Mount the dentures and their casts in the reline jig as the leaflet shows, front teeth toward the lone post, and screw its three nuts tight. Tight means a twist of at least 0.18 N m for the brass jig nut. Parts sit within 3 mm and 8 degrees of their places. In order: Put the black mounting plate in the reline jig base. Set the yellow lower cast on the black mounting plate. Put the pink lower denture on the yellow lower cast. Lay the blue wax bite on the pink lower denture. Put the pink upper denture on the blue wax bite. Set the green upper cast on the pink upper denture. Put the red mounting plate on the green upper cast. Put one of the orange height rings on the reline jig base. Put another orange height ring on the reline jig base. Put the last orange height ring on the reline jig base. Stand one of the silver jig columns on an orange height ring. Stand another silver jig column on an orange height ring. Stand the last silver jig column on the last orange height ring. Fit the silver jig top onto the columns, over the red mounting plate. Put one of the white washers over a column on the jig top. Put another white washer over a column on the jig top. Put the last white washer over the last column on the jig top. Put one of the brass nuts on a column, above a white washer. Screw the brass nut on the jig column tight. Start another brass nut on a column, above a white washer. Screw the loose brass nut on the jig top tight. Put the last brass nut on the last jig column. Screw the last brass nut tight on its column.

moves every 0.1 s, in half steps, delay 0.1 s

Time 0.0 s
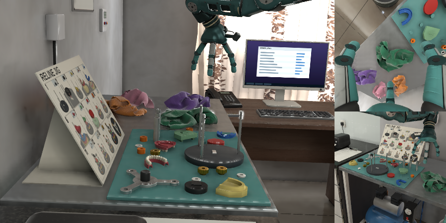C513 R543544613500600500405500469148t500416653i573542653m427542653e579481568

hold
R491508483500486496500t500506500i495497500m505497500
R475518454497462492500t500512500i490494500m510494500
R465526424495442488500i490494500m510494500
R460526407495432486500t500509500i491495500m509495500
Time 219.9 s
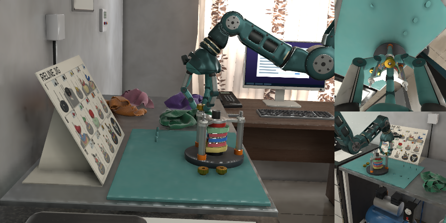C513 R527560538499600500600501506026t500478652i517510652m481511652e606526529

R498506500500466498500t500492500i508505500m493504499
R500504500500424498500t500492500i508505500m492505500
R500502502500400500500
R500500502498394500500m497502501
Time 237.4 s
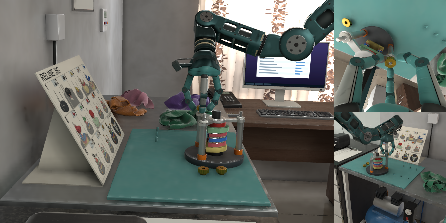C513 R527561537499600499504501600036t500474653i523513653m477513652e591515538

hold
hold
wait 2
R500500500t500506500i495497500m504498501
R500500500502502500500m509495501
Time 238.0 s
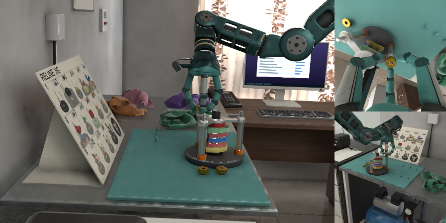C513 R528562537499600499505501600036t500474653i523513653m477513652e591515538

Rt500506500i495497500m508495500
Rt500506500i495497500
Rt500504498i495497498m504498498
R500500500500506500500t500509496i488493494m510494494
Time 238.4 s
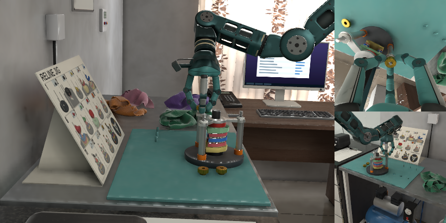C513 R528562537499600500506500600024t500480654i518511653m484509653e591515538

R500500500500540500500t500514492i482490489m517490489
R500500500500576500500t500512494i484491491m515492491
R500498500500594500500m514492492
R500498500500596500500t500513494i484491491m515492492
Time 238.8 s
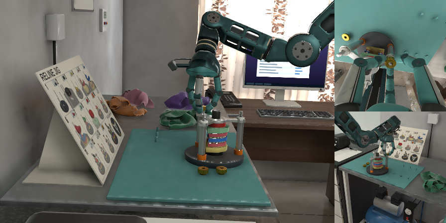C513 R527562537500600500542500591021t500481652i517510652m485509652e595518536

R502498502500596502500i483490490m516491491
R502498502500596502500t500515493i481489489m518490490
R502498502500598500500t500517492i479488487m520489488
R502498500500590500500
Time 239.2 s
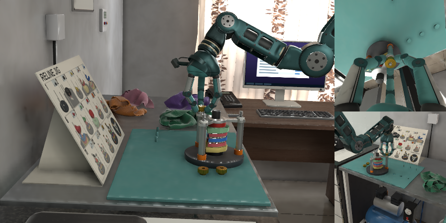C513 R527562537500600500591500541021t500481652i517510652m485509652e604525532

R502498500502558502500
hold
hold
hold
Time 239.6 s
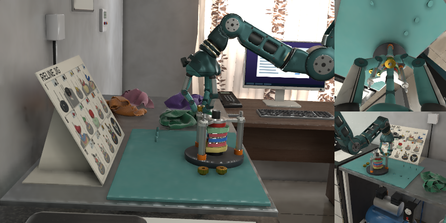C513 R527562537499600500600501508021t500481652i517510652m484509652e607527529

R502498500500502498500t500508497i489494495m511494495
R502498500500504498500t500499500i499500500m501500500
R502498500500504500500i501500500m499500500
Rt500499500i501501500m499501500
R502500498500500500500t500499499i502501499m499501499
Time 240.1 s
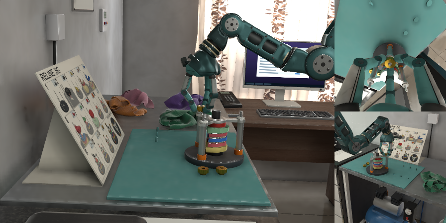C513 R527562538500600500600500507024t500479653i518510652m483510653e606526529

R500500500500490500500t500498499i502501499m498501499
R500500500500454500500t500495500i505503500m495503500
R500500500500422500500t500495500
R500498502500440500500t500497501i503501501
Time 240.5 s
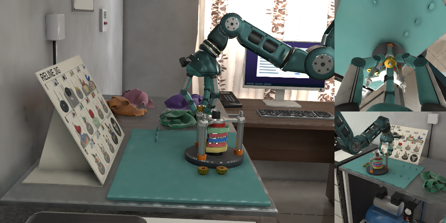C513 R527562537500600500598500521029t500476652i520512652m481511652e606526530

hold
hold
R500500498
hold
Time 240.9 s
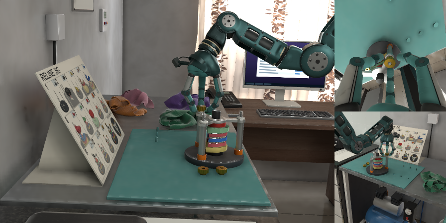C513 R527561538500600500589500546036t500473653i523513653m477513653e604525532

hold
Rt500506500i495497500m505497500
R500500502500502500500
Rt500506500
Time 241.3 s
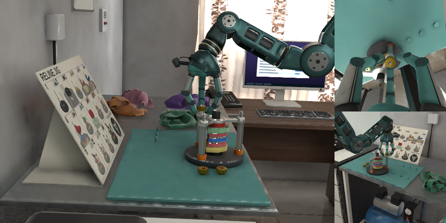C513 R527561537500600500589500546034t500474653i522513653m478513653e604525532

Rt500506500i495497500m505497500
Rt500502499i498499499m502499499
R500500500500508500500t500507496i493496496m507496496
R502502500500544500500t500511494i487493493m513493493
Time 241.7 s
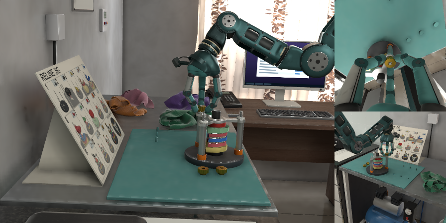C513 R527561537500600500589500545024t500480654i518510653m482510653e604525532

R502500500500574500500t500513494i485491492m515491492
R502498500500558500500t500514494i484491492m515491492
R502498500t500515493i482490490m517490491
Rt500516492i481489488m520489488
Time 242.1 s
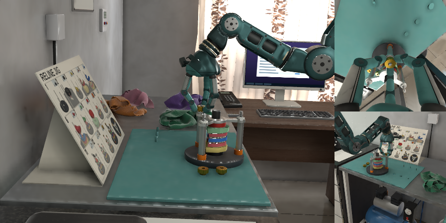C513 R527562538500600500599500510021t500481652i516509652m484509652e606526529

R502498498500502500500t500516492
hold
Rt500512494i486492492m516491491
R502498498500502500500t500504499i495497498m506497498
R502498498500504500500t500499500i501500500m499500500
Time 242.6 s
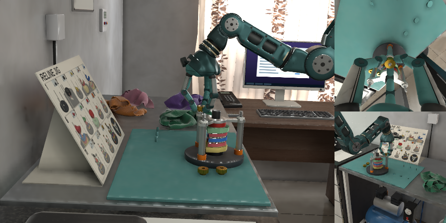C513 R527562538500600500600500508021t500481652i516509651m483510652e606526529

Rt500499500
Rt500498500i501501500m499501500
Rt500498499i501501499m498501499
R502496498t500495500i505503500m495503500
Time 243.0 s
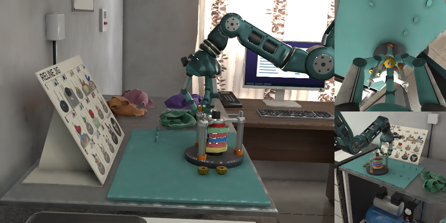C513 R527561538500600500600500507026t500478653i518510652m482510652e606526529

R502476498t500494500i507504500m494503500
R502454494500494500500
R506448470500470500500i503502500
R513460440500444500500
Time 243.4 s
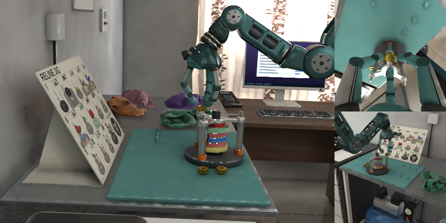C513 R528555536500600500599500511038t500472652i524514652m477514652e605526529

R519478420500424500500
R523492410500414500500
R523500406500410498500
R523502406500408498500
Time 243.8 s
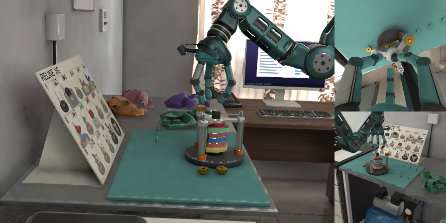C513 R532551519499600501577500563039t500472652i524514652m476514652e604525526

R521512410498410500500
R519528414498414498500
R517556428498430498500
R511578448498450500500
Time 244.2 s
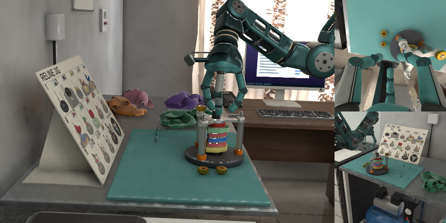C513 R536555500499600501523499597039t500472652i524514652m476514652e601524520

R508594470498472500500
R504596486498488500500
R502586498498502500500
R500568502500510500500
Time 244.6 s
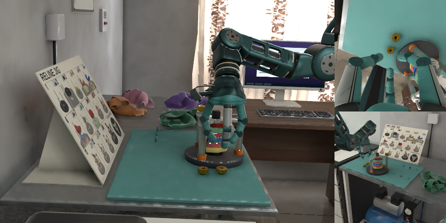C513 R538575494500600500505500600039t500472652i524514652m476514652e603525518

R500538502500510500500
hold
R500500500
hold
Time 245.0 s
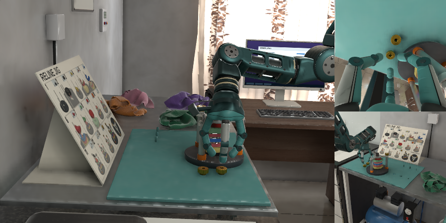C513 R538582494500600500510500599039t500472652i524514652m476514652e605526518

R500502500500498500500
R500512502500488500500
R500522502500480500500
R500530502500486500500
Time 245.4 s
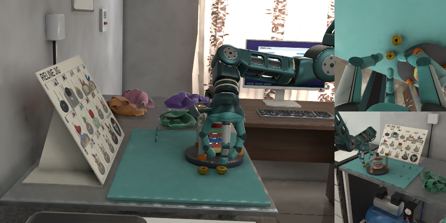C513 R538584494500600500504500600039t500472652i524514652m476514652e604526518

R500532500500494500500
R500530498
R500526498
R500516500
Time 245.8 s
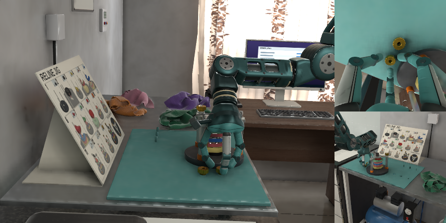C513 R538590494500600500499500600039t500472652i524514652m476514652e603525518

R500506500
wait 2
Rt500503500i499499500m502499500
R500500500500502500500t500509500i494496500m507496500
Rt500511500i491495500m510494500
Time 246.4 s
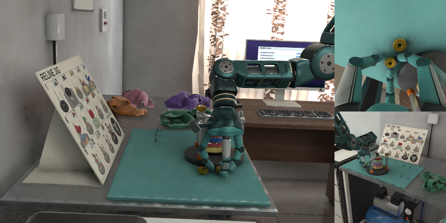C513 R538592494500600500500500600037t500473652i524514652m477513652e603525518

Rt500505500i491495500m506497500
Rt500504500i496498500m504497500
Rt500503499i498499499m504498498
Rt500509496i492495495m511494494
R500496500t500512494i487492493m515491492
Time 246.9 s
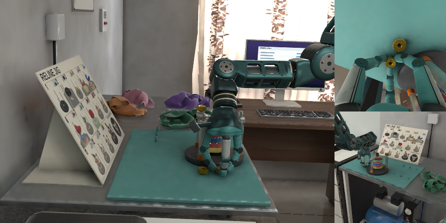C513 R538592494500600500500500600024t500481653i518510653m482510653e603525518

R500464500
R500428502i488493494m514492493
R498402502t500511495i487493493m515491492
R494392506500502500500t500513494i486492492m517490491
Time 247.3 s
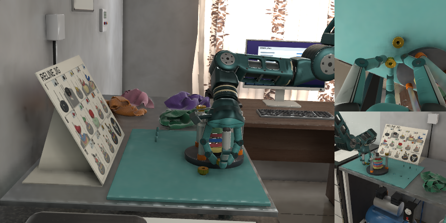C513 R538584494500600500500500600021t500482652i517510652m483510652e604525518

R484390518500504500500t500514493i484491491m519489489
R474396532500506498500t500515493i483490491
R465402545500508498500
R461416551500508500500
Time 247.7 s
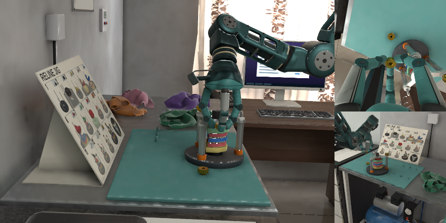C513 R535561498499600500503500600021t500482652i516509651m483510652e599522519

R463454551500498500500t500512495i486492493m517490491
R469492542500488498500t500510496i489494495m514491493
R480504524500490500500
hold
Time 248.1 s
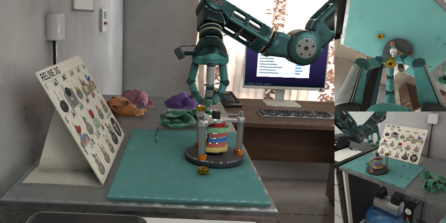C513 R527550508500600499502501600021t500482652i517510652m483510652e589515524

Ri488494494
hold
Ri488494494
Ri488494494
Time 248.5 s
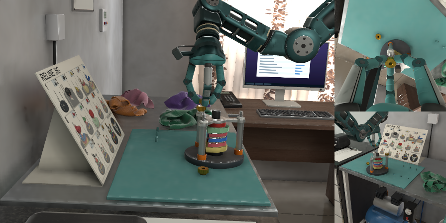C513 R526551509499600499500501600021t500482652i517510652m483510652e589514525

R500508502
R500524502
R502530502
R502526500
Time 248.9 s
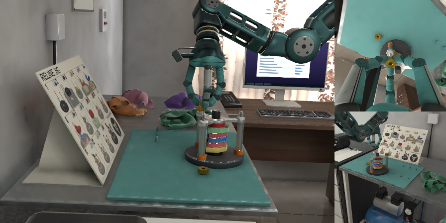C513 R526553509499600500500500600021t500482652i517510652m483510652e589515525

R502520500
R500518500
R500516502
R500518502
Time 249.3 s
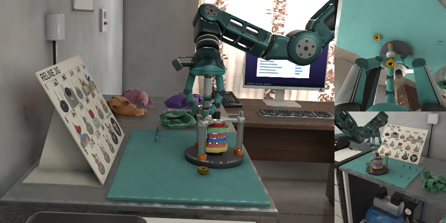C513 R526558509499600499500501600021t500482652i517510652m483510652e591516525

R500514500502518500500
R500506500502552500500
R502502502500576500500t500512494i486493493m516490491
R502502502500586500500t500514493i484492492m517489490
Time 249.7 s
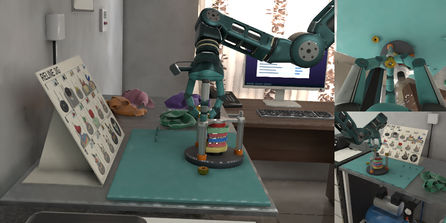C513 R526560509499600500517500598021t500482652i517510652m483510652e593518524

R502502502500586500500t500515493i483491491m519488489
R502502502500586500500i483491491m519488489
R504502502500588500500i483491491m519488489
R504502500500588500500i483491491m519488489
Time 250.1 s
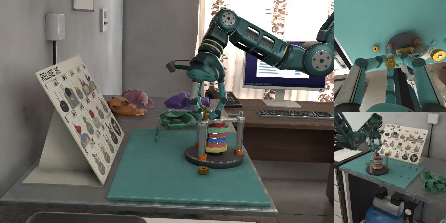C513 R526560509500600500572500569021t500482652i516509652m483510652e601524522

R502502500500568502500
R502500500500532502500
hold
hold
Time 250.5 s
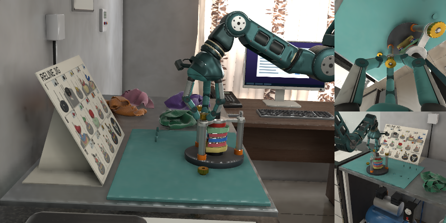C513 R526560510499600500595501530021t500482652i516509652m483510652e605526519

R502502500500502498500t500511495i487493493m515491492
R504502500500504498500t500504498i495498498m505497498
Rt500499500i501500500m499500500
Rt500499500m499501500
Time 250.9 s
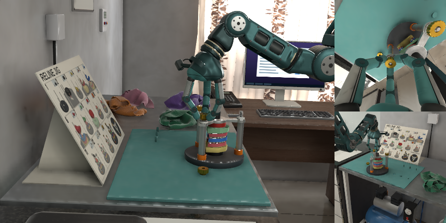C513 R526560510500600500596500528021t500482652i517510652m483510652e605526519

R504504500502498500500t500499500i501501500m498501500
R504506500502490500500t500498500i502501500m498501500
R502504500500454500500t500494500i505503500m495503500
R502502500500416500500t500488499i510506500m492505500
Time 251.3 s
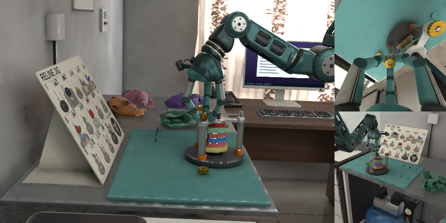C513 R526561510500600501595500531026t500479653i519511652m481511652e605526519

R498498500500396500500t500488499i508504500
R500498504498400500500t500494500
R516498514498436500500t500499500
R528500524t500502500
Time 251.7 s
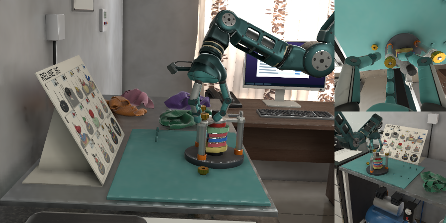C513 R527561510500600501554500584047t500466652i527515652m474515652e600523523

R514500520
R490498510t500502500
R476500514t500505499
R472500520
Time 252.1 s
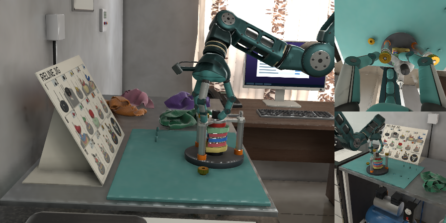C513 R530561513500600500545500589048t500465653i527516652m473516652e600523525

R464500507t500506499
R460500489t500507499
R476498474
R498498470t500499500
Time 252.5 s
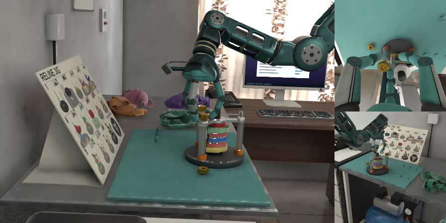C513 R523561513500600500545500589045t500470652i527516652m473516652e595519525

R502498468
R499498466
R514500470m504498499
R532500476m505497499
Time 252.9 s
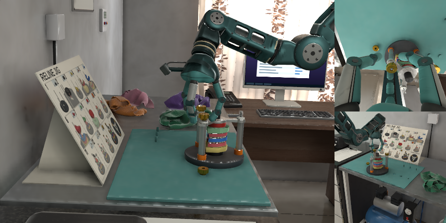C513 R523561507500600500545500589048t500469652i527516652m470517653e594519523

R534502495m502499500
R526500512
R528500516i497498500m499501500
R528500514i495497500
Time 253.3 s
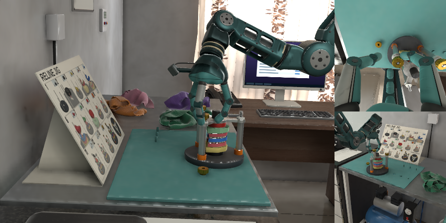C513 R528561505499600500545500589048t500469652i531518653m474515653e600523522

R520500526
R505500540i494496499
R486500534i498499499
R474502516
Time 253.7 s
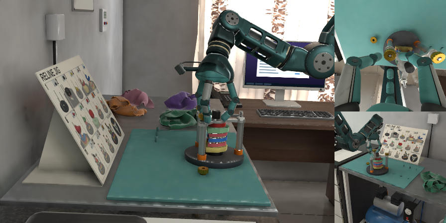C513 R532561511499600500546500589045t500469652i527515653m473516652e602525524

R470502516i501501500
R472502520t500503499
R466500506t500505499
R460500487t500506499
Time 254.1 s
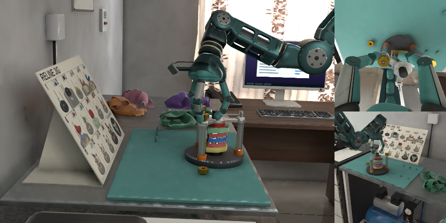C513 R527561514500600500545500589048t500465653i526515652m473516652e598522526

R478498472
R500498470t500500501
R503498466t500499500
R499500466m503498499
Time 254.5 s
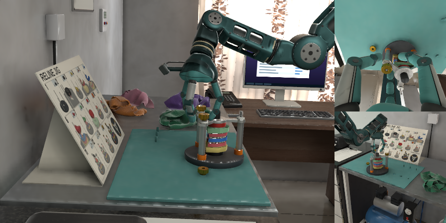C513 R522561511500600500546500589047t500470652i527515652m470517653e594519524

R514500470m504497499
R534500477m505497499
R536500497m501499500
R528500514
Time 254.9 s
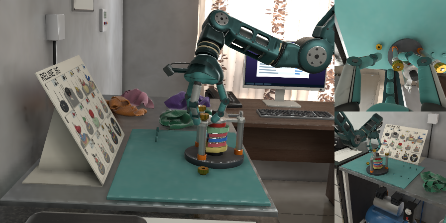C513 R526561504500600500546500589045t500469652i527516652m473515652e598521521

R528500516
R526500512i495497499
R500500514i494497498
R474502516i493496498
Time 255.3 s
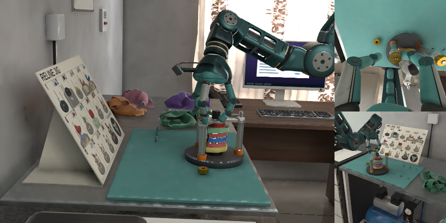C513 R531561507499600500546500589048t500469652i531518653m474515652e602524522

R472502512
Ri500500501
Ri502501501
hold
